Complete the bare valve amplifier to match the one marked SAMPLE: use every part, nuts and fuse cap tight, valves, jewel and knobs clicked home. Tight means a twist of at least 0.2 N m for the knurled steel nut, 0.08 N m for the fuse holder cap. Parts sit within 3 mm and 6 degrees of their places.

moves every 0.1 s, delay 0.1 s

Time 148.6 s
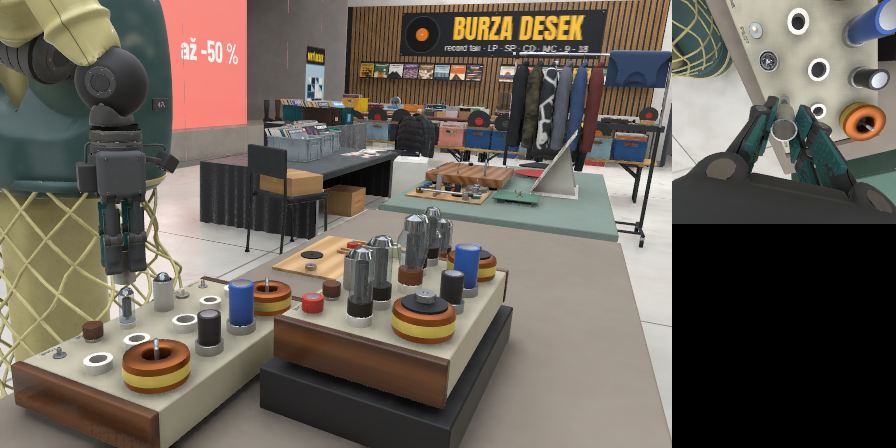C515 R429561424500600500549500413026e365401431

R501512500
R501514500
R500516501
R500517501e515509496
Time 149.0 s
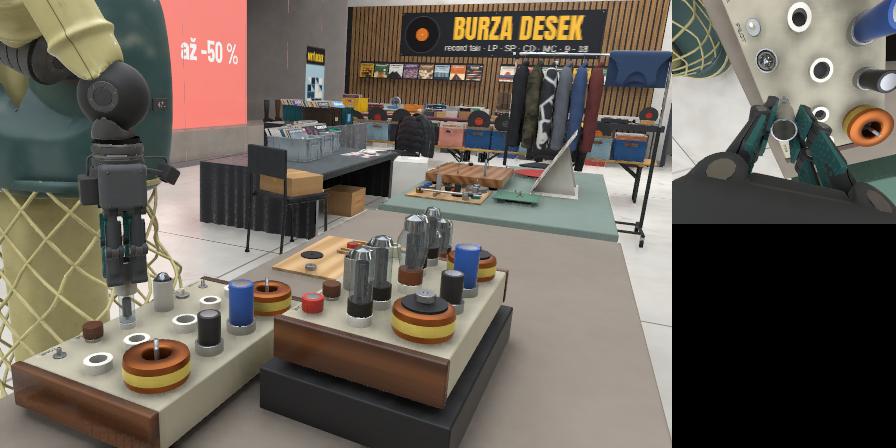C515 R429566424500600500549500413026e370404429

R500516501e514509495
R500513501e512507497
R500509500e509505499
R500506500e505503499
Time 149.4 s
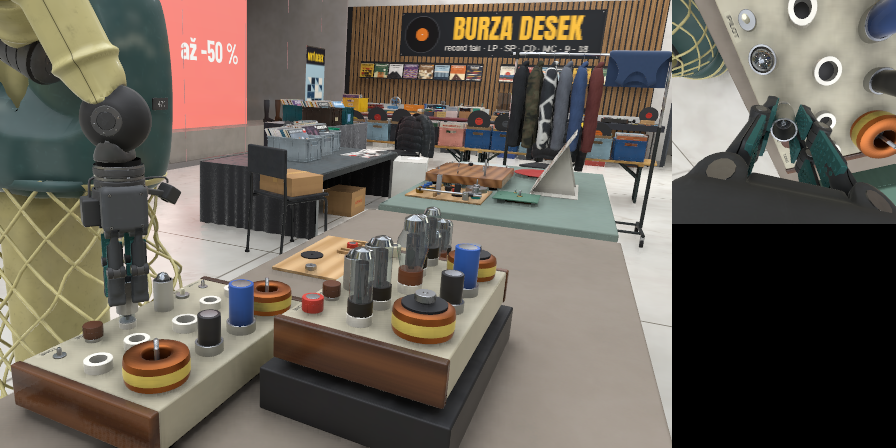C515 R429573424500600500549500413026e376407428

R500502501e503501499
Re501500500
hold
hold
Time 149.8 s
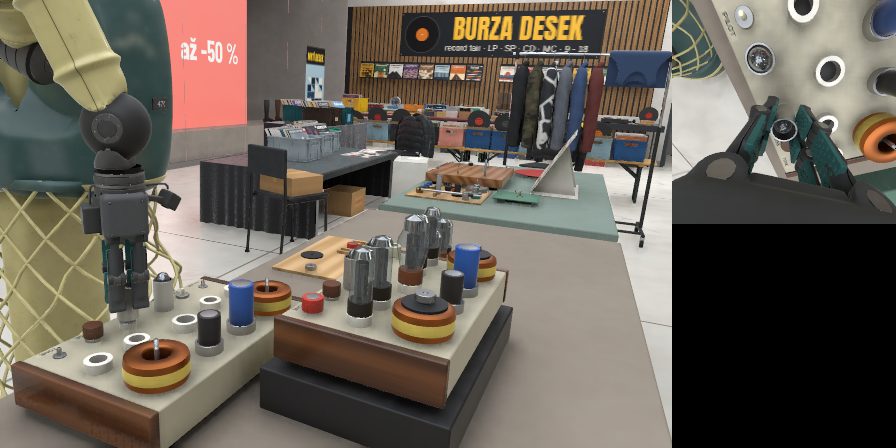C515 R429574424500600500549500413026e377408427

hold
hold
R499502501
R499504501
R499505501
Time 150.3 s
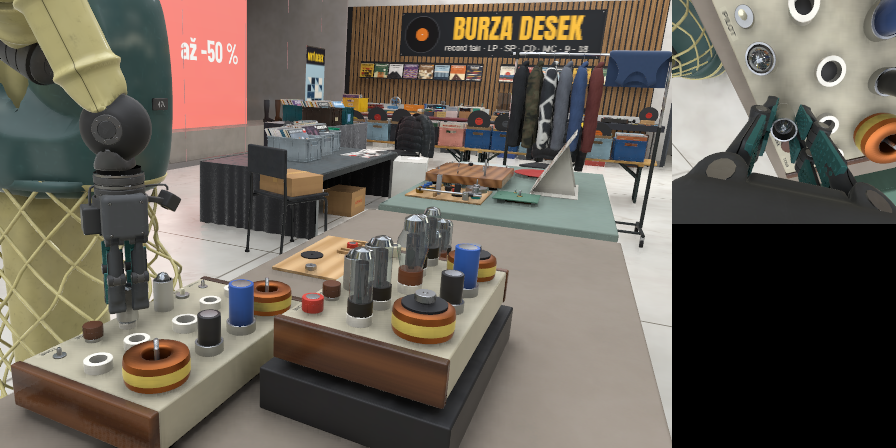C515 R429575424500600500549500413026e377408427

R500504500
R500503500
hold
hold
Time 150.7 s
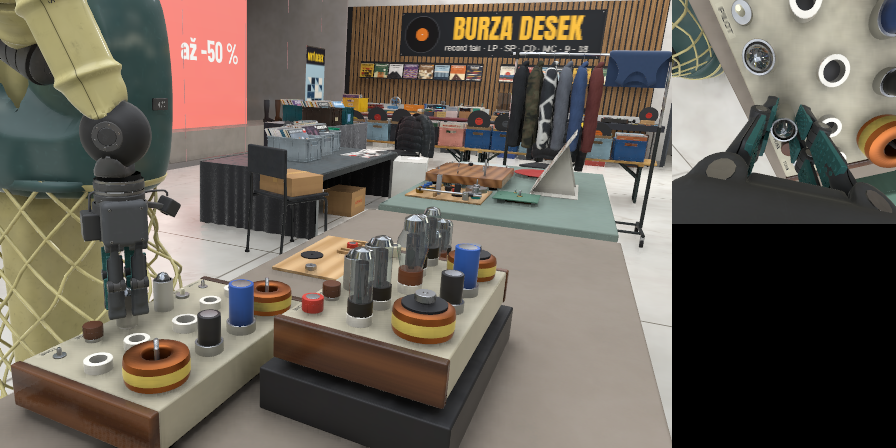C515 R429577424500600500549500413026e379409427

R500499501
hold
hold
R500499501
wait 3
R500502501
R500505501
hold
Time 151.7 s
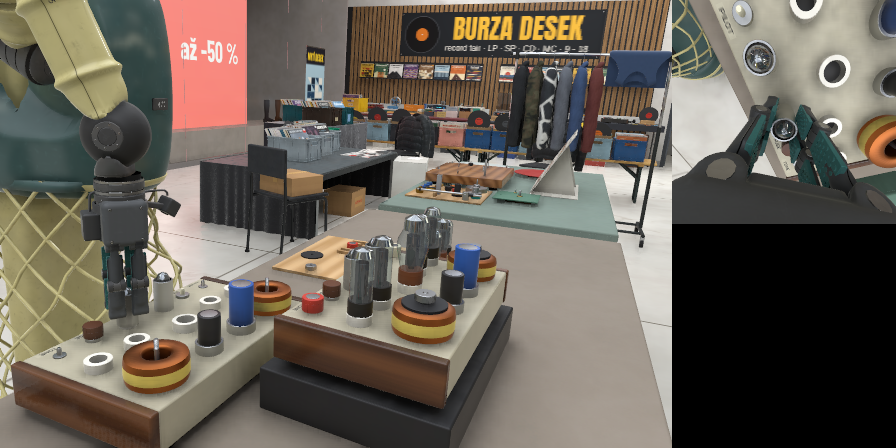C515 R429577425500600500549500413026e380409427

hold
hold
hold
R500500500500500500515
R500500500500500500514
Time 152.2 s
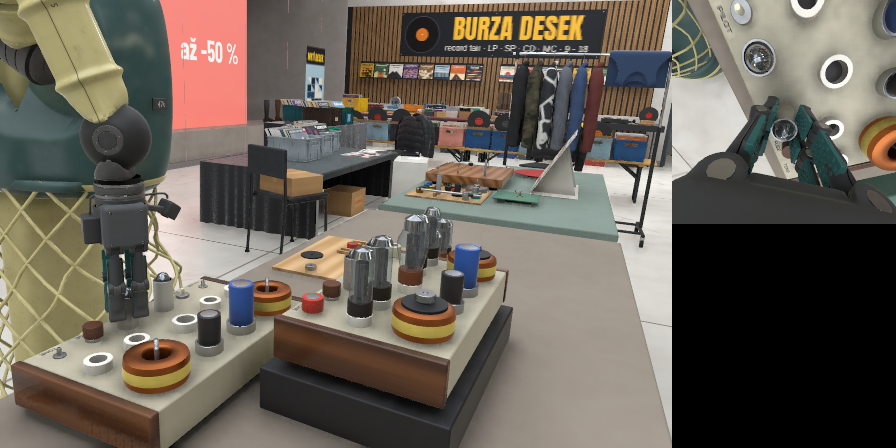C515 R429578425500600500549500413026e381410427

hold
hold
hold
hold
R501494501
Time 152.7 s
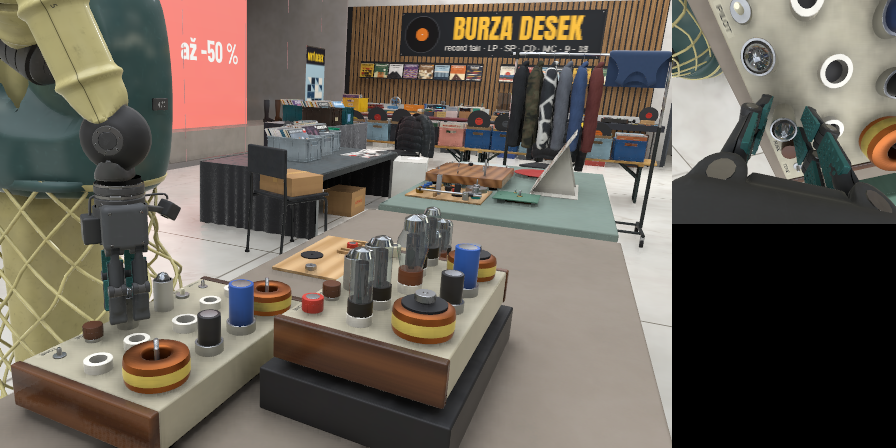C515 R429578424500600500549500413040e381410427

R500487501
R500478500e479489502
R500472502e474487504
R503467508e476483509
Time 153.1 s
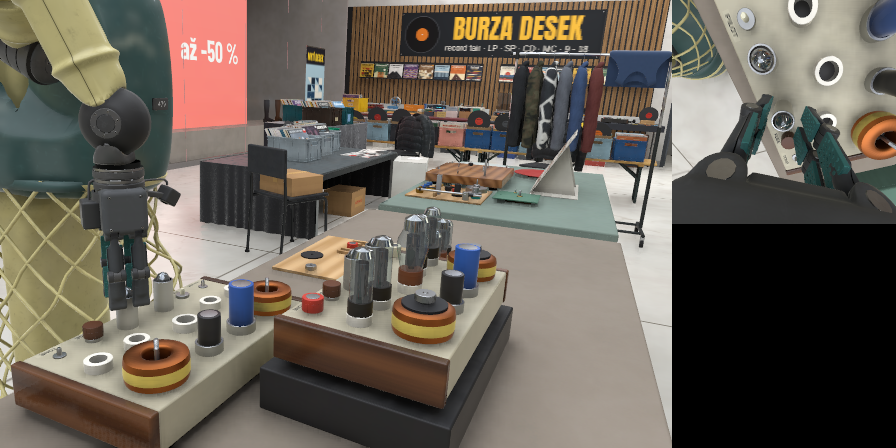C515 R429571424500600500549500413040e376407428

R508466516500499500500e483481513
R517473529500497500500e502482516
R522483541500496501500e521485519
R526496546500496501500e537490519
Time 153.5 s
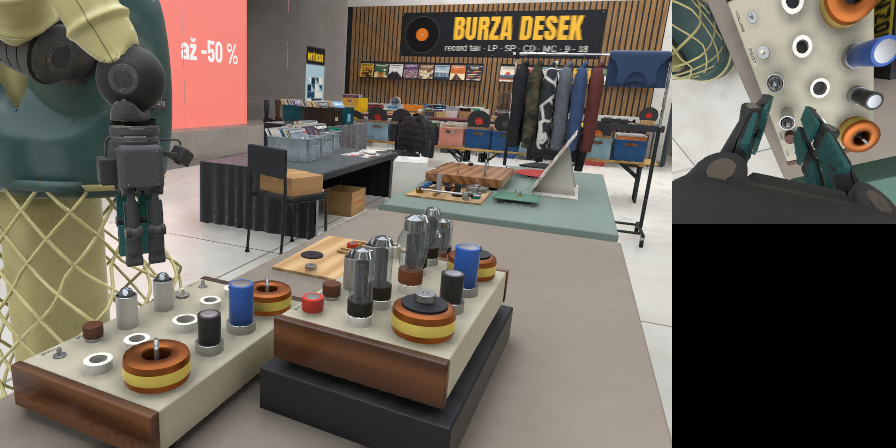C515 R434559434500600500552500414040e370399434

R527504546500497500500e544495520
R527507546500497500500
R526507547501496500500
R526507547501496499500
